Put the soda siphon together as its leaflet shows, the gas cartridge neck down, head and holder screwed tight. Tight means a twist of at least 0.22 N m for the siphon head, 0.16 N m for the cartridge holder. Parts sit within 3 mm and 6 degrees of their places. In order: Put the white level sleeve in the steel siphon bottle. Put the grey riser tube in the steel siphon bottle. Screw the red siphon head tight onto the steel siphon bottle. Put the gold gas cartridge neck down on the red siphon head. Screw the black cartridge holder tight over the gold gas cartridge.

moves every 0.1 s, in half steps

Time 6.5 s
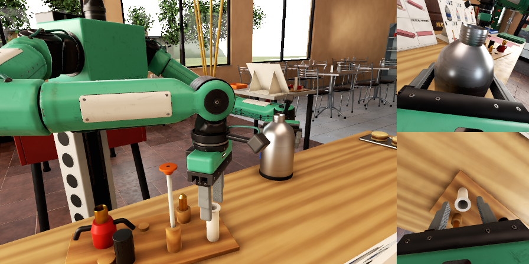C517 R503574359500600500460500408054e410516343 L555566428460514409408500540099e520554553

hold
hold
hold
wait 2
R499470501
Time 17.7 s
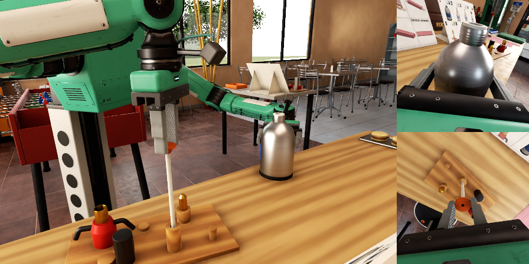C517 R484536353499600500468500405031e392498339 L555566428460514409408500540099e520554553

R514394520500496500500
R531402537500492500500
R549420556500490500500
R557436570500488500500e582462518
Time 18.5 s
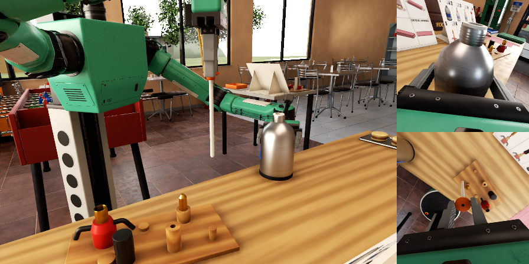C517 R506511377499600500483500401031e420481346 L555566428460514409408500540099e520554553

R570472583500486497500e584468543
R570472583501486499500
R570472583500486500500
R571472584499484499500
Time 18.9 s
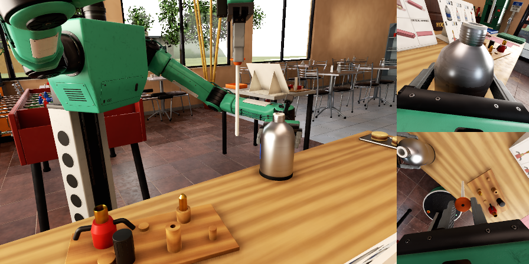C517 R520506392499600500492500400031e437475355 L555566428460514409408500540099e520554553

R570472583499484499500
R569472581500486497500
R569472581500486497500
R569472581500488497500
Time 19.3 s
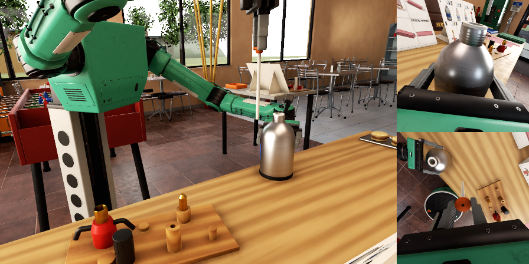C517 R537500410499600500504500400031e454471369 L555566428460514409408500540099e520554553

R570472583500488500500
R569474581500488500500
R567478580500490497500
R563484573500492497500
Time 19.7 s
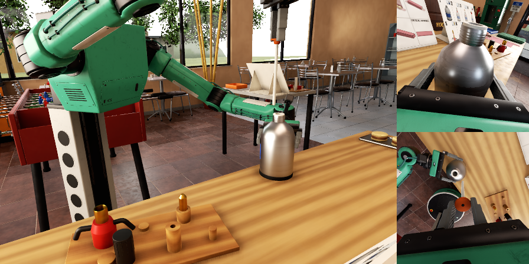C517 R552495427499600500511500401031e468467389 L555566428460514409408500540099e520554553

R545502551500494497500
R525520531
R507518510
R500506500500500500500
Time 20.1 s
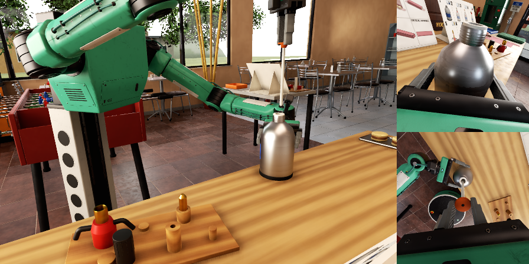C517 R557497433500600500513500401031e473468398 L555566428460514409408500540099e520554553

hold
hold
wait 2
R494498500
R493500499
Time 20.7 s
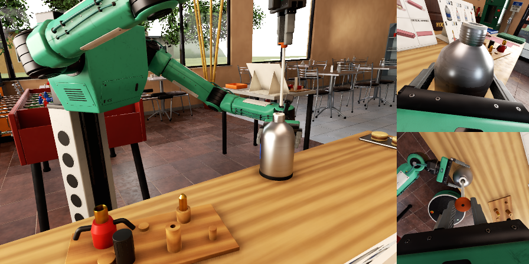C517 R557497433500600500513500401031e474468398 L555566428460514409408500540099e520554553

R494500497
hold
hold
hold
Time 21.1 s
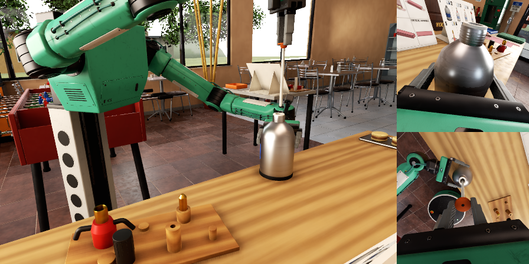C517 R557498432500600500513500401031e473468398 L555566428460514409409500540099e520554553

R494514503
R493534504499500501500
R493550504
R496560501e503528489
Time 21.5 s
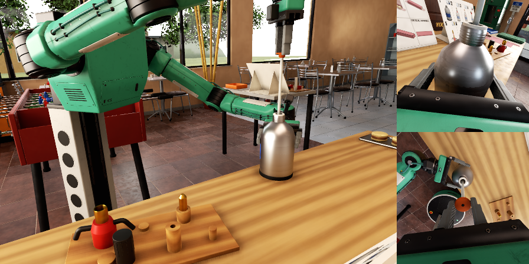C517 R556505433499600499514499401031e473471396 L555566428460514409409500540099e520554553

R497578500e502536484
R497594500
R497602500
R497602500
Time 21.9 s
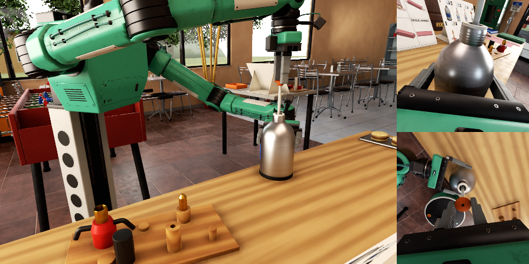C517 R556525433499600499514499401031e473480391 L555566428460514409408500540099e520554553

R496598501
R497592500
R497572500
R497550500
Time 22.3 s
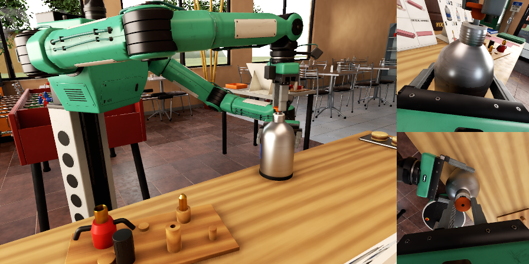C517 R556542433499600499514500401031e474490389 L555566428460514409408500540099e520554553

R497522500
R499506501
R499498501
hold
R497498500500500500523
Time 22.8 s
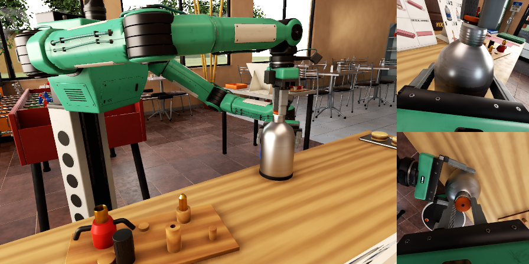C517 R556545433499600499514500401031e474491389 L555566428460514409408500540099e520554553

hold
hold
hold
hold
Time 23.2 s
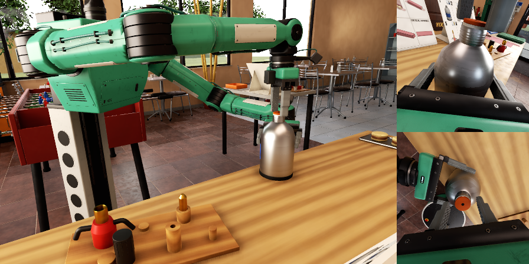C517 R556545433499600499514500401054e474491389 L555566428460514409408500540099e520554553

hold
R493470499500500500494
R485446493500502500500
R455444471500506500500
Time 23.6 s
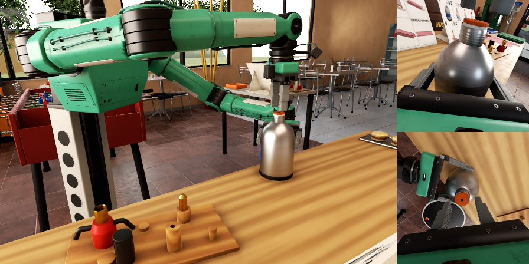C517 R555540432499600499513500401048e473489388 L555566428460514409408500540099e520554553

R425468450500508500500
R407492434500510500500
R403506433500512500500
R402514431501512501500
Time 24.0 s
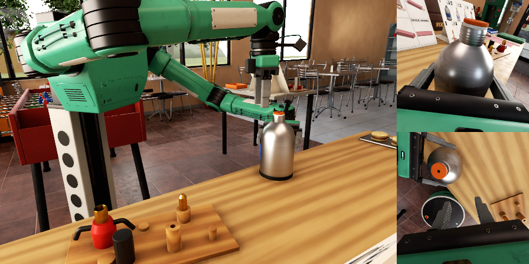C517 R538537421500600499506499400048e459487371 L555566428460514409409500540099e520554553

R402516434501512501500
R402516434501514501500
R402516434500514500500e407508431
R403516433500514500500e407508440
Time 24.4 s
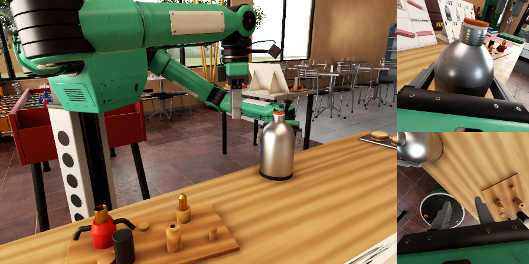C517 R518540407500600500497500400048e440490355 L555566428460514409409500540099e520554553

R402516434500516500500e404512445
R403516435500516503500e403512452
R402516434500514503500e396512457
R402516434501514501500e391510464
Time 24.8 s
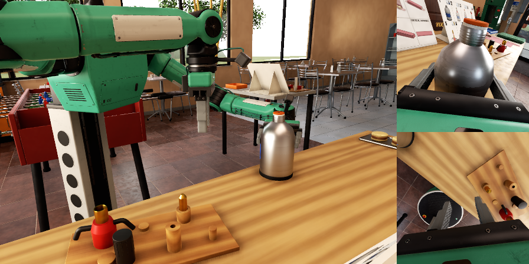C517 R498544393500600500486500401048e418492344 L555566428460514409409500540099e520554553

R403514435500516500500e389514469
R404514437500516500500e388512478
R406516436499514501500
R403516433499512501500
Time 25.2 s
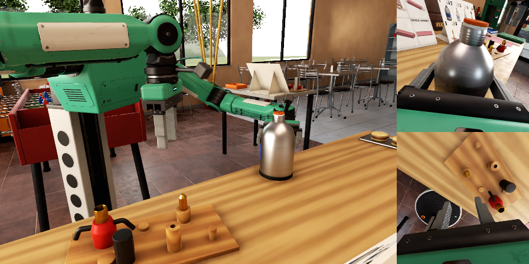C517 R478547380500600500475500403048e393494339 L555566428460514409409500540099e520554553

R403514435500512500500
R403520435500512500500
R407528440500512500500
R418542446499510501500
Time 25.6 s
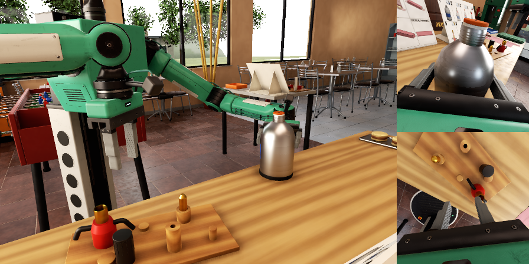C517 R458552366501600500467501406048e367497341 L555566428460514409409500540099e520554553

R430556454499510501500
R455558471
R477548488
R494528497
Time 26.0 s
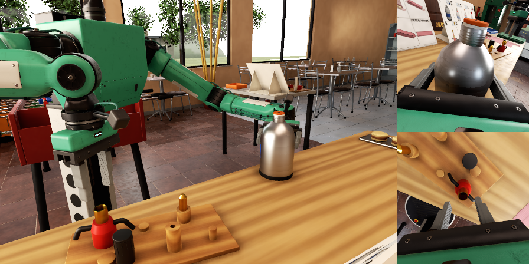C517 R448564359500600500463500407048e356499344 L555566428460514409408500540099e520554553

R499508501500502500500
hold
hold
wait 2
R500498503
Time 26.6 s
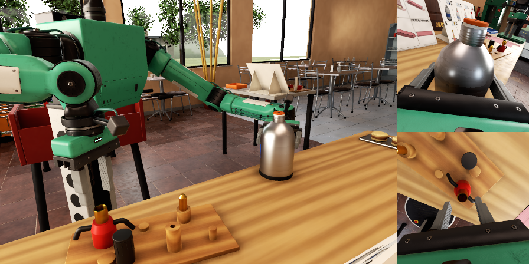C517 R448565359500600500462500407048e356499344 L555566428460514409408500540099e520554553

R501498504
hold
hold
hold
R500514503
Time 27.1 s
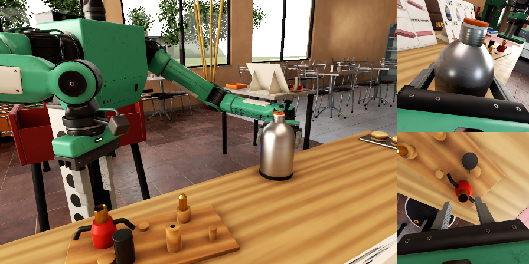C517 R448565359500600500462500407048e356499344 L555566428460514409408500540099e520554553

R500532503
R499544501
R499544501499500501500
R499538501
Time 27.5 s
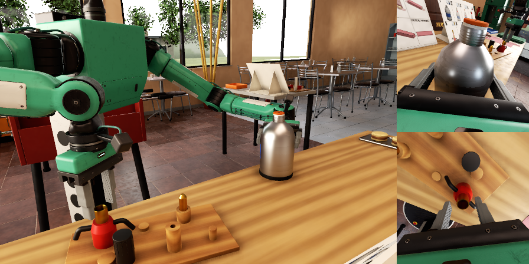C517 R448573359500600500462500407048e358500343 L555566428460514409408500540099e520554553

R497530503
R499516501
hold
hold
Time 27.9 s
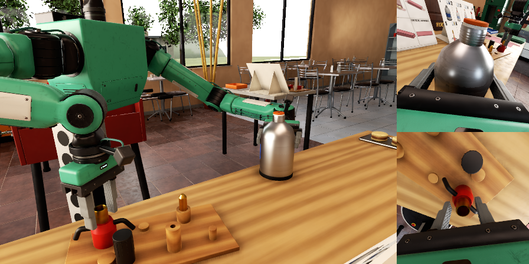C517 R448578359500600500462500407048e359500343 L555566428460514409408500540099e520554553

hold
R497496503500500500460
R497496503500500500460
R500498503500500500463
hold
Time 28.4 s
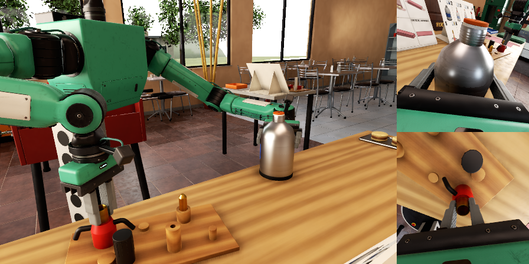C517 R448578359499600500462500407024e359500343 L555566428460514409408500540099e520554553

hold
R499498501
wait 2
R499470501
R501440504500498500500
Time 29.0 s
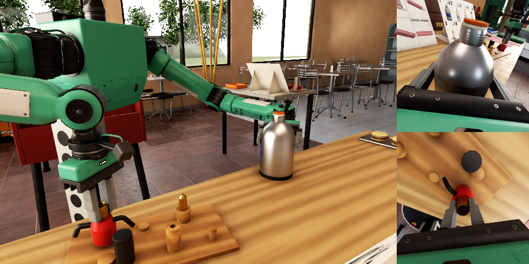C517 R448574359500600500462500407024e358500343 L555566428460514409408500540099e520554553

R515416513500496500500
R532406524500492500500e534486489
R552412539500490500500e565486484
R567426552500488500500e588486481
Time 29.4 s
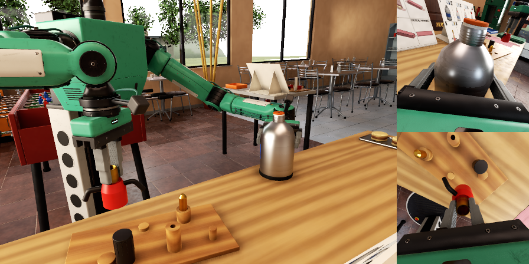C517 R456556365500600500468500405024e364498342 L555566428460514409408500540099e520554553

R580442559500488500500e603488485
R586450562500488500500e612484488
R586460564500486500500e616482495
R589464564501484499500
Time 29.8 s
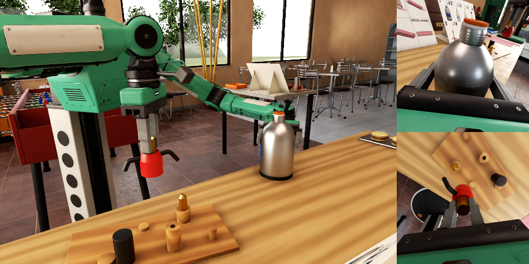C517 R472548375499600500476500403024e386494339 L555566428460514409408500540099e520554553

R589466564501486499500
R587466566500486500500
R589464567499484499500
R590466566500484497500
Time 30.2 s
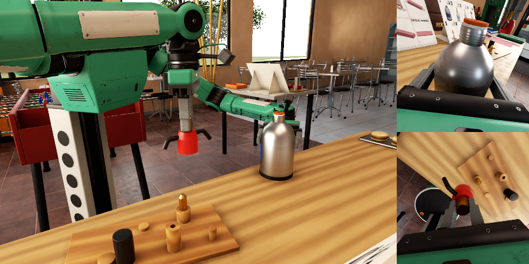C517 R493540390499600500488500401024e410491342 L555566428460514409408500540099e520554553

R587466563500484497500e607480538
R589466564501484499500e604476543
R589466564500484500500
R589466564499484499500
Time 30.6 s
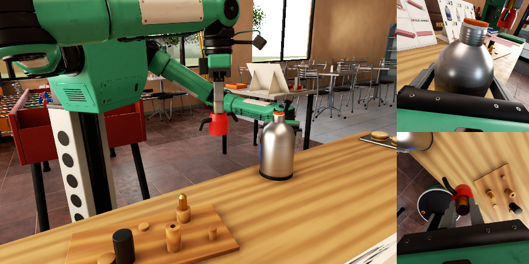C517 R512534403499600500499500400024e432487350 L555566428460514409408500540099e520554553

R587464566500486497500
R587464566500486497500
R587466563500486500500
R587466563499486499500
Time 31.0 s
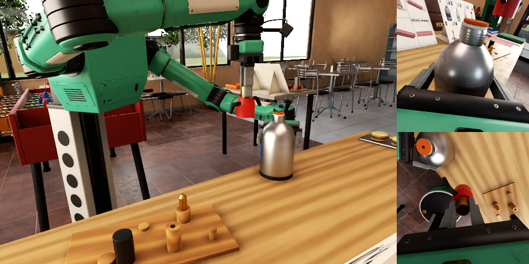C517 R531527416499600500510500400024e451483363 L555566428460514409408500540099e520554553

R589464564500488497500
R587466563500488497500
R586470562501490499500
R579478554499492499500
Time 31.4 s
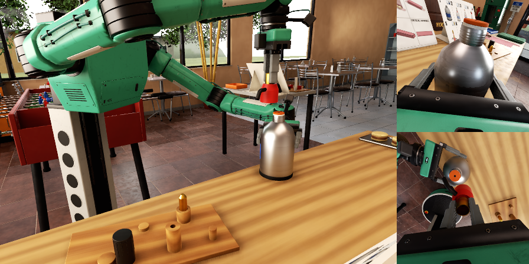C517 R549521429499600501517501402024e467480381 L555566428460514409408500540099e520554553

R558496542499494499500
R535514524
R513516507500498497500
hold
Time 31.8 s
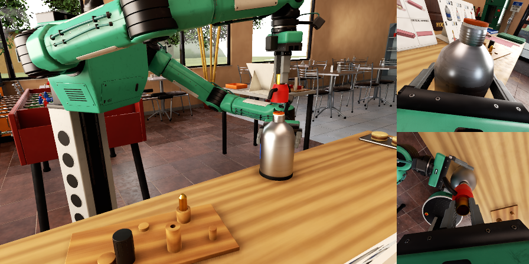C517 R556523434500600500520500402024e473480391 L555566428460514409408500540099e520554553

hold
R497498500
hold
hold
R496498499
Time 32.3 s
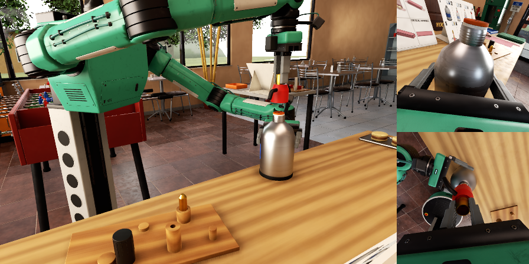C517 R556523433500600500520500402024e473481391 L555566428460514409408500540099e520554553

R496500499
hold
hold
hold
R499510499500492500500
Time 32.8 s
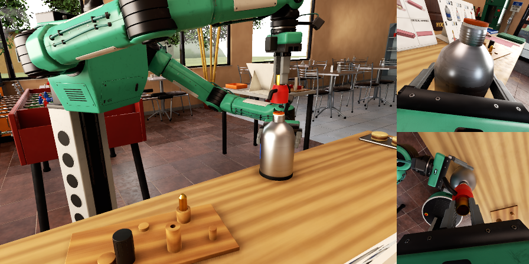C517 R556523433500600500520500402024e473481391 L555566428460514409408500540099e520554553

R497526497500482500500
R497536497500482500500
R499536499500486500500
R497532500
